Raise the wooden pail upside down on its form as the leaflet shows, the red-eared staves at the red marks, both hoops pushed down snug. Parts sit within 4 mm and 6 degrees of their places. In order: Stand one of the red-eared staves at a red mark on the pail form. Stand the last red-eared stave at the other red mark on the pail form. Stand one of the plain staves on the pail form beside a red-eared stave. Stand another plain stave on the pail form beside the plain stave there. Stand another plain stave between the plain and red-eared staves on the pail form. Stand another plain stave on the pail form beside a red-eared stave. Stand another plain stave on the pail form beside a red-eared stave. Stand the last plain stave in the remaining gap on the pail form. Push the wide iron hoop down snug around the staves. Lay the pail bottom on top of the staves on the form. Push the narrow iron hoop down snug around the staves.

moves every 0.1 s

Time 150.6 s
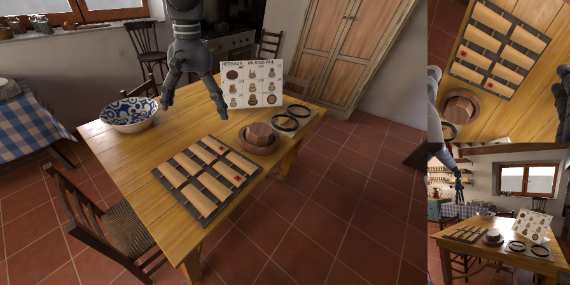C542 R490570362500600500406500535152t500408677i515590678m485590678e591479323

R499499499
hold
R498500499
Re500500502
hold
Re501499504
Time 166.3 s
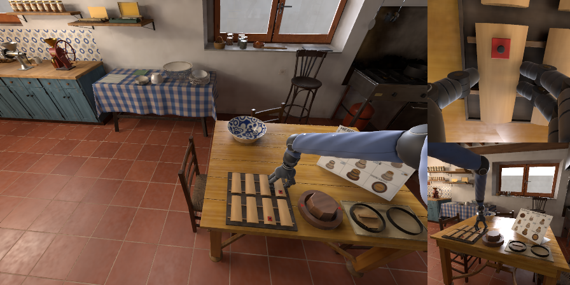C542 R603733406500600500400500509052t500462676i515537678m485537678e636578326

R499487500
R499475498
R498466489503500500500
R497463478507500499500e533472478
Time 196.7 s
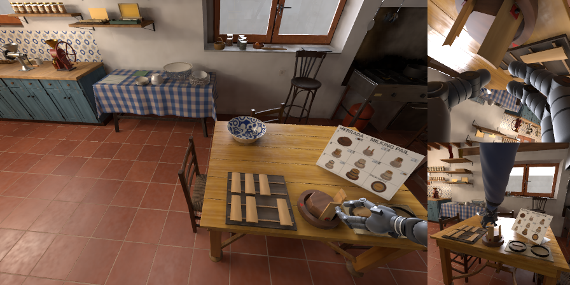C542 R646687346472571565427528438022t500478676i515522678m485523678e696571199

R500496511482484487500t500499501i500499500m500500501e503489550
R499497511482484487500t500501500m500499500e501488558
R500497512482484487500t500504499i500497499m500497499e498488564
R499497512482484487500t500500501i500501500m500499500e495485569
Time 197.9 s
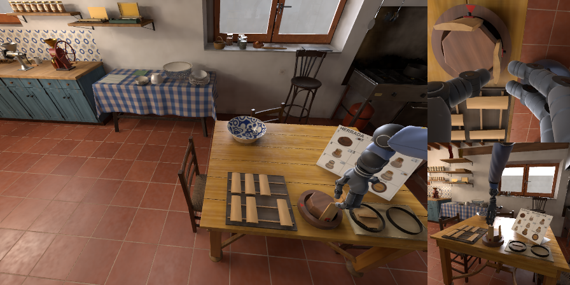C542 R648688356498600493490493401022t500477677i515522678m485522678e685556270

hold
hold
R498510500499500499500
R498521501498500499500t500504500i500496500m500496500
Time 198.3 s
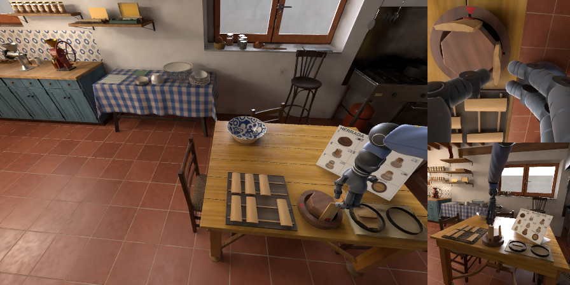C542 R648690356499600491491491401022t500477677i515522678m485522678e683557273

R498521502t500505500i500495500m500495500
R498514501t500505500i500495500
R499506499500501500500t500505500i500495500m500495500e498502504
Rt500505500i500495500m500495500e499501503
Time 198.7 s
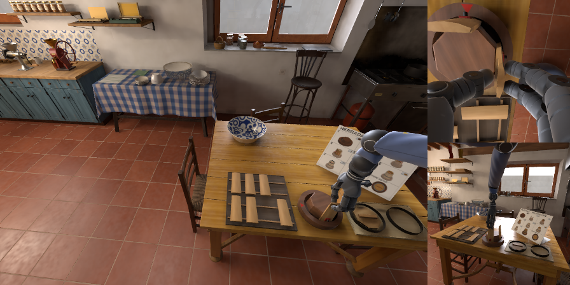C542 R648698356499599489490489401012t500482677i515516678m485517678e682560275

Rt500505500i500495500m500495500
Rt500505500i500500499m500500499
Rt500501500i500499500m500499500
Rt500507496i500494497m500493497
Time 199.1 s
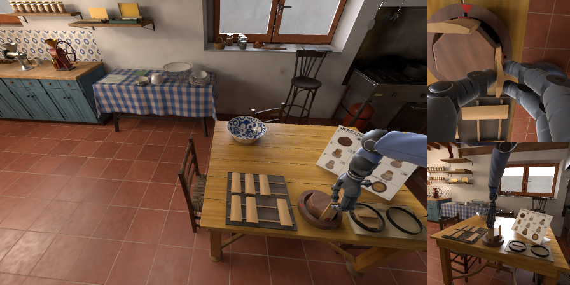C542 R648697357499599490490490401006t500487677i515515678m485516678e682560276

Rt500513493i500487495m500486495
Rt500518491i500483493m500483493
R498496499
R494487495501505500500i500485494
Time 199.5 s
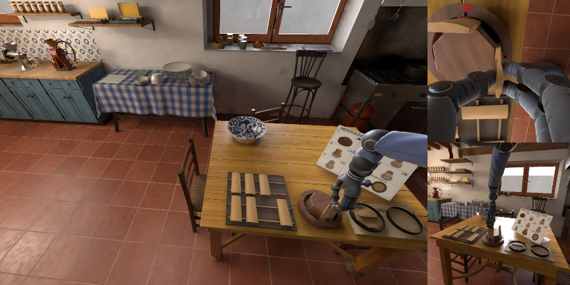C542 R648696356499599490489490401002t500488676i515513677m485513678e682560275

R489479490502512500500i500486494
R485484490502519500500
R482493493501523500500
R482498500500525500500e499506503
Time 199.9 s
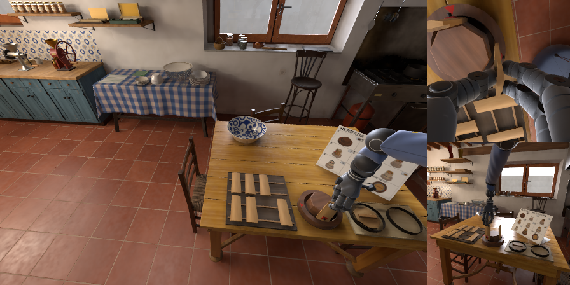C542 R641691353497600493459492409002t500488676i515513678m485513678e685560270

R483499507499526500500
R483498511500526501500
R484499510500525501500
R487498511500525500500
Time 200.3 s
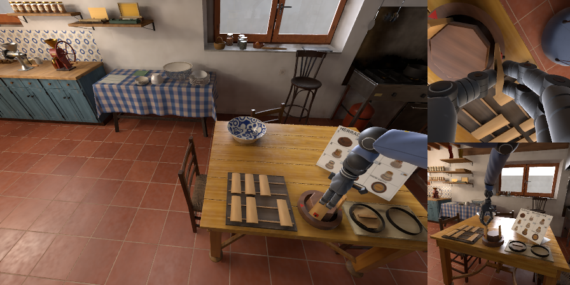C542 R635692358494600494427492432002t500488676i515513678m485513678e684564272

R488498512500526500500
R488498514500526500500e495507510
R490498515500525500500e495507509
R492497516500525500500e495508509
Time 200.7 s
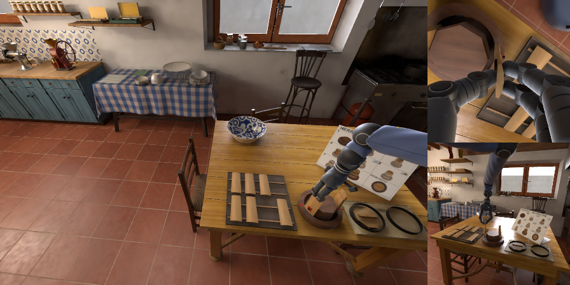C542 R631691365492600497406492466002t500488676i515513678m485513678e681566276

R494498516500525500500e495508508
R496500515500524500500e496508506
R498499514501522500500
R501499511501518500500
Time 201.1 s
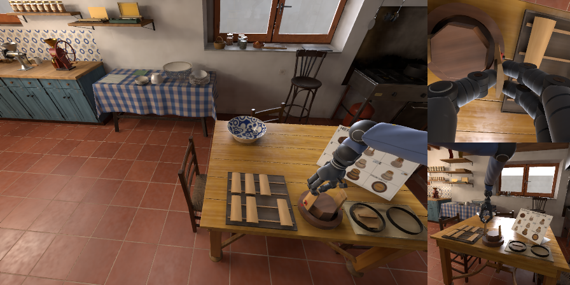C542 R630691372492600500400492501002t500488676i515513678m485513678e680569279

R504500507500513500500
R502500503500506500500
hold
hold
hold
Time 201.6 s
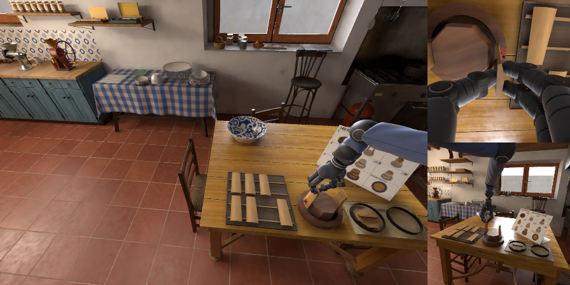C542 R631692373492600501401492509002t500488676i515513678m485513678e679570279

R502499498
R505500497
R505501497
R503502498
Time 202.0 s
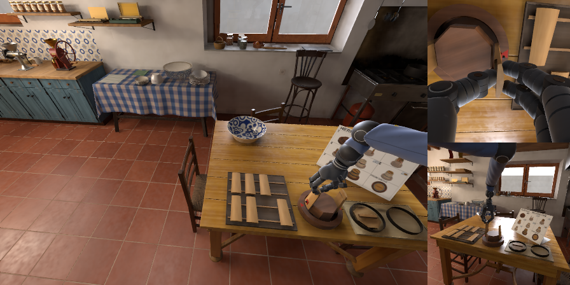C542 R633693372492600501401492509002t500488676i515513678m485513678e680570278

R501504499
R500506500
R499506500
R499504499
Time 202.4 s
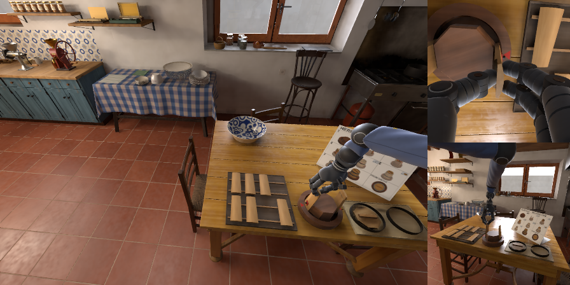C542 R633696372491600500401491509002t500488676i515513678m485513678e680572278

R500502499
R500500499501500501500
hold
R499498499500500500500
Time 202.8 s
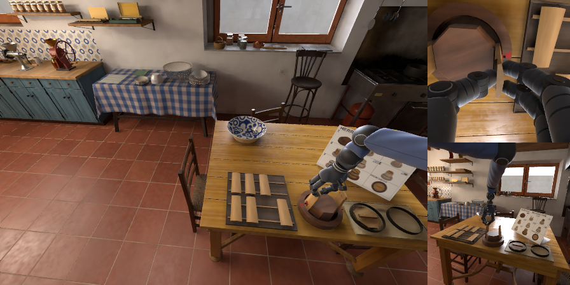C542 R634697372490600501401490509002t500488676i515513678m485513678e680573277

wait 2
Rt500508496i500493497m500492497
Rt500500501i500499500m500499500
Rt500499500i500501500m500501500
Rt500498500i500503500m500503500
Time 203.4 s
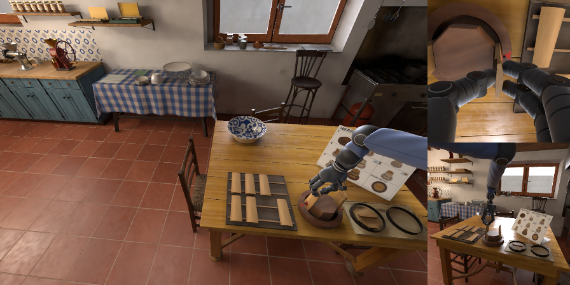C542 R634697372491600501401491509005t500486677i515514678m485514678e680573278

Rt500497499i500504500m500504500
Rt500497500i500504500m500504500
Rt500496500i500502500
Rt500497500i500501500
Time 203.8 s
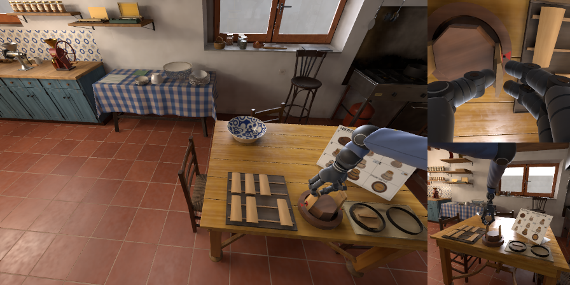C542 R634697372491600501401491509013t500483676i515518678m485518678e680573278

Rt500497500i500501500
hold
R498488499t500491500i500508500m500508500
R496469499t500483500i500516500m500516500
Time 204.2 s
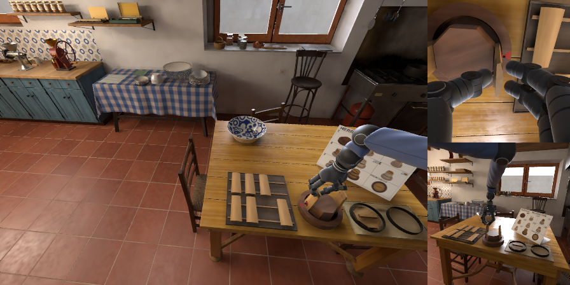C542 R634695372491600501401491509019t500478676i515520678m485520678e680572277

R483465496500500499500t500480500i500520500m500520500e500483503
R460479490499500497500e494489512
R447500488499500496500
R449520488499500496500
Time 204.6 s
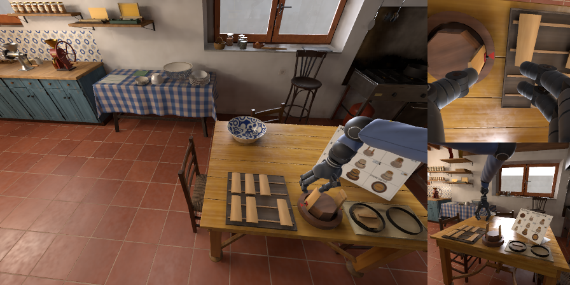C542 R620687369494600501401494509057t500459676i515539678m485539678e679568282

R457535490499500497500
R466545492499500498500
R472549493500500498500e484529517
R477548493e485527514
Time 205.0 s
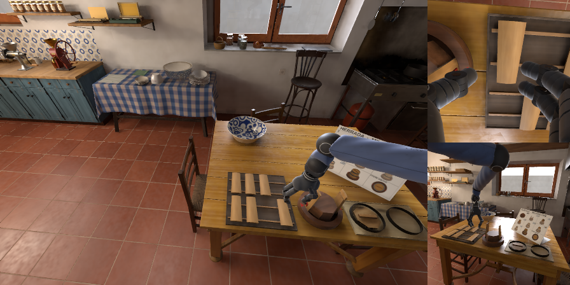C542 R604706365499600500400499509059t500459676i515540678m485540678e671579291

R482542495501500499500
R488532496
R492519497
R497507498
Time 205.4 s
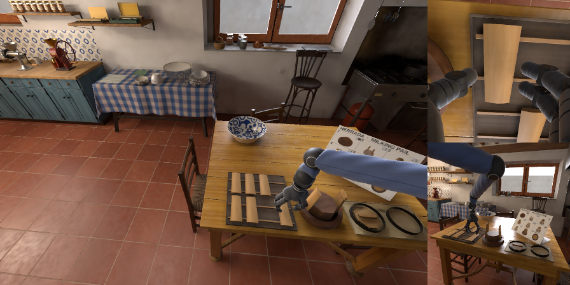C542 R599721364500600500400500509059t500459676i515540678m485540678e667588294

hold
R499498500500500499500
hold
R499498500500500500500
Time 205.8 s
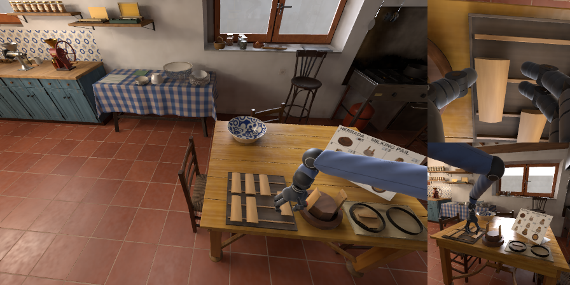C542 R599722364500600500400500509059t500459676i515540678m485540678e666589295

R501499507
R504500519499499500500
R506501527498499500500
R506502527
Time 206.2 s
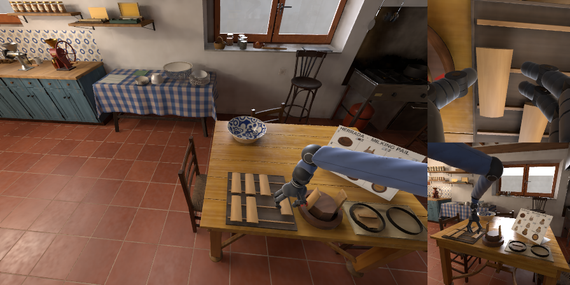C542 R601722372500600498400500508059t500459676i515540678m485540678e663589299

R506501522499500500500
R504500516499500500500
R502499509e492498510
R500499503e496498505
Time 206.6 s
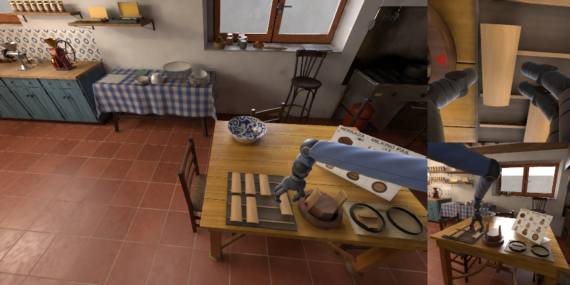C542 R603723379499600496400499508059t500459676i515540678m485540678e659589303

R499498500e498501502
Re499503501
hold
R499504500
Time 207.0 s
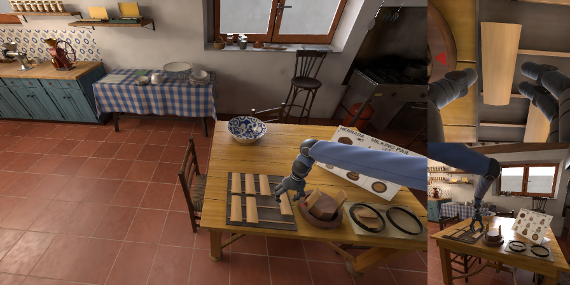C542 R603724379499600497400500508059t500459676i515540678m485540678e659589303

R500513502
R500518502
R499516502
R499513500
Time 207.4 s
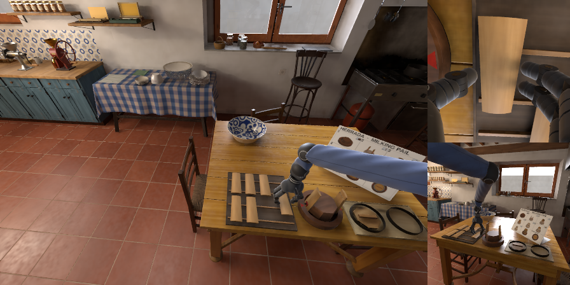C542 R604731380499600496400500508059t500459676i515540678m485540678e657593304

R499509499
R499505499
hold
hold
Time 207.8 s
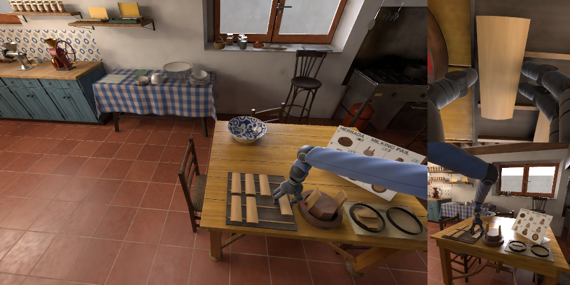C542 R604734380499600497400500508059t500459676i515540678m485540678e656595304

R499499500500499500500
Rt500504501i500495500m500495500
hold
Rt500505500i500495500m500495500
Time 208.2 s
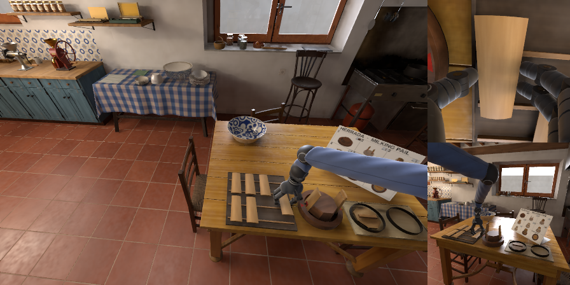C542 R604733380500600497400500507054t500460677i515537678m485537678e656595304

Rt500500499i500501500m500499500
Rt500504499i500497499m500497499
Rt500508499i500495499m500495499
R498499499t500511498i500492498m500493498
Ri500493499
Rt500510498m500493499
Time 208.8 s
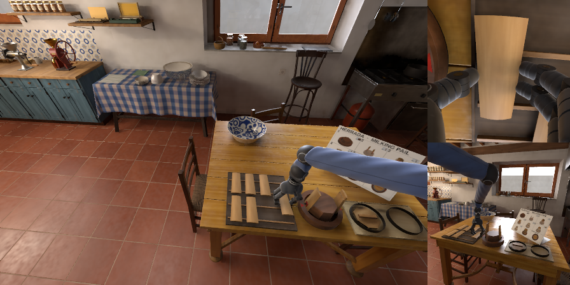C542 R604733380500600497400500507052t500461676i515536678m485536678e656595304

Ri500493499m500493499
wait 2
R499487500
R498474498501500500500
R495464491505500499500e519481486
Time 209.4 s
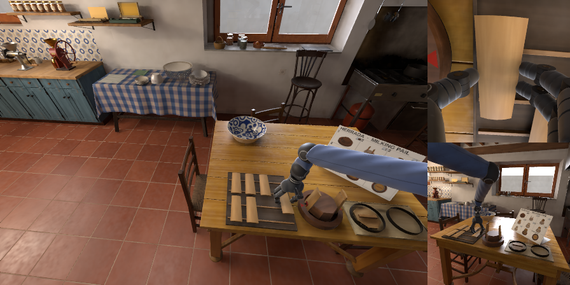C542 R604728380500600498400500507052t500461676i515536678m485536678e658592303

R492462481510501499500e529481473
R492466472517500499500e537488457
R493473464522500498500e541493445
R497478461523500498500e539494441
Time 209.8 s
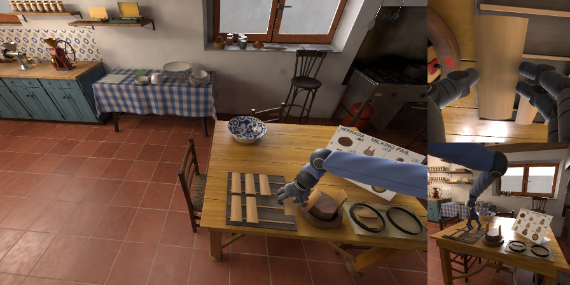C542 R601714369503598522400501508052t500462676i515536678m485536678e674585286

R501479463523500499500e537497435
R504485467522500499500e533505431
R506492472519500499500
R507496476517500499500
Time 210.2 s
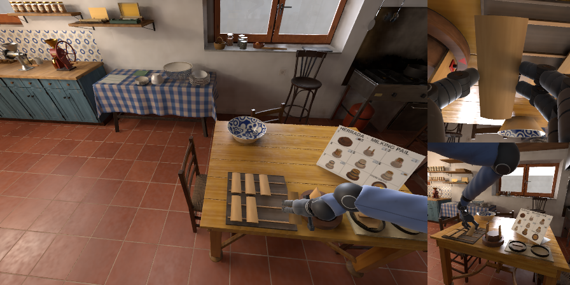C542 R602707356505586551400501509052t500462676i515536678m485536678e686586260

R508497478516500500500e516522429
R511498480515500499500e512525429
R514500483514499499500e507523436
R514501485514499499500e503522444
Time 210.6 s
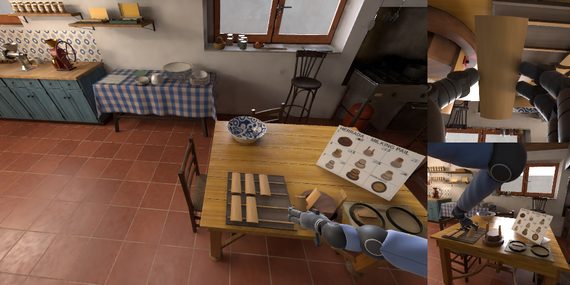C542 R606706348506574567400500509052t500462676i515536678m485536678e691595234

R515502485515500499500e500521451
R519501485516500498500
R524501485518500498500
R526503484519500498500
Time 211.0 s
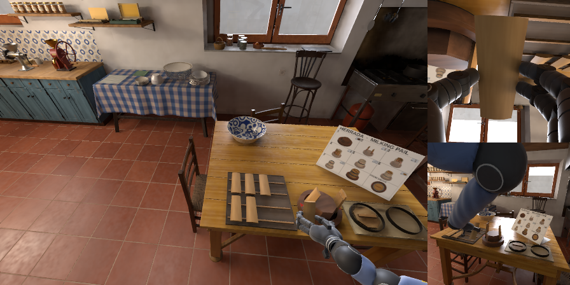C542 R615706343507558581400499509052t500462676i515536678m485536678e691602216

R532503485521500497500
R543504488525501497500
R550506495527501497500e491523492
R552508505526501496500e489528505
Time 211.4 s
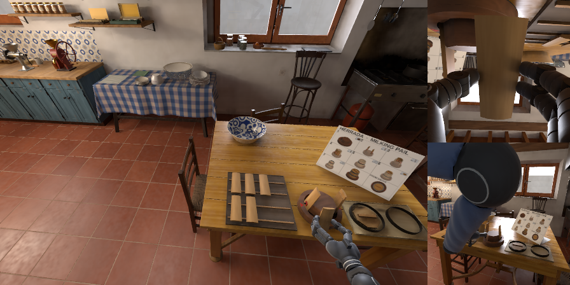C542 R633707339508528596400498509052t500462676i515536678m485536678e689609208

R543508517520501497500e488530509
R528508526513501498500
R514506526
R504504522502501499500
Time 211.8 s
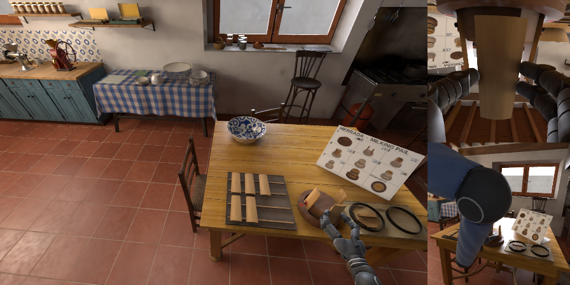C542 R646710349509508599400499509052t500462676i515536678m485536678e684618213

R501502513
hold
R499499500
hold
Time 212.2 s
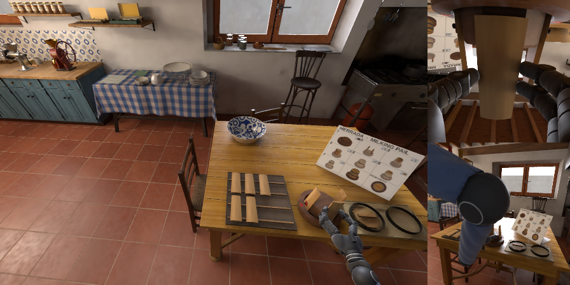C542 R647710352510507599400499510052t500462676i515536678m485536678e684620215

hold
hold
hold
R498501500
R497503501501500501500
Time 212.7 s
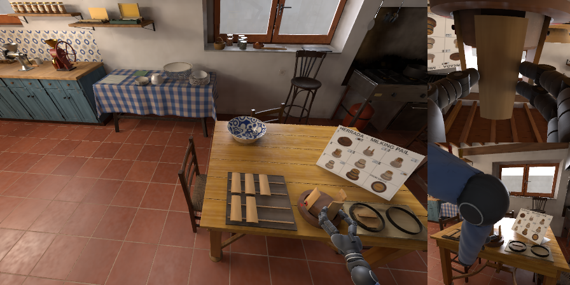C542 R647711352510507599400499510052t500462676i515536678m485536678e683621216

R498503501
R499504500500500500500
R498504499
R498503499
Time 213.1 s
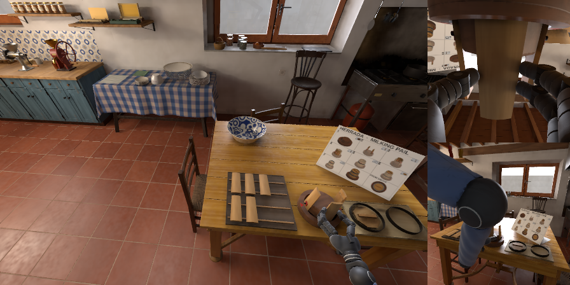C542 R646714353510507599400498510052t500462676i515536678m485536678e682623216

R499502500
R499502500
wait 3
Rt500506499i500495499m500496499
Rt500501500i500499500m500499500
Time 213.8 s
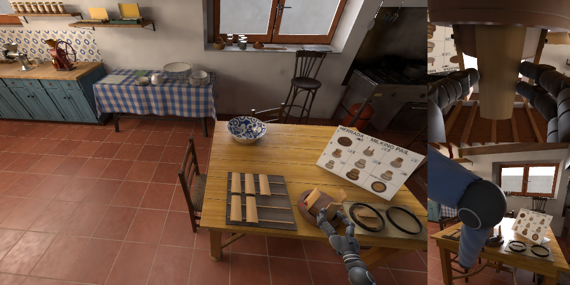C542 R646715353510507599400498510052t500461676i515536678m485536678e682624217

Rt500499500i500501500m500501500
Rt500498500i500503500m500503500
Rt500497500i500504500m500504500
Rt500497500
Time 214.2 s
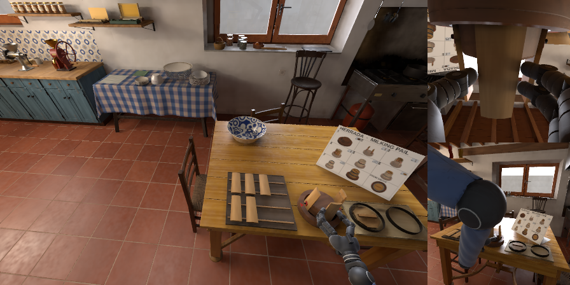C542 R647715353510507599400498510058t500458677i515540678m485539678e682624217

Rt500498500m500503500
hold
R498496494499501501500i500501500
R497491480498503503500e506489488
R496482472495506505500
